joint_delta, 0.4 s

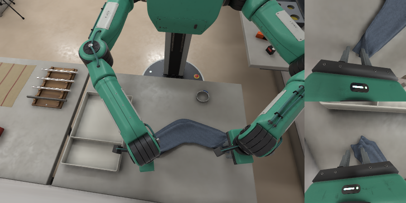R joints 85 8 -89 48 -92 90 -63, 754 -70 827, -7 -2 -100, -97 -22 7, 34. L joints 79 36 -79 78 83 -94 -36, 685 241 829, -7 -1 -100, -97 -22 7, 34. Torso joints 532. Base. Camera 864 -13 1514, -46 -10 -88, -15 99 -3

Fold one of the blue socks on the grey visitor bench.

R502492502481485464489500 L505495499486471522489500 B500500500
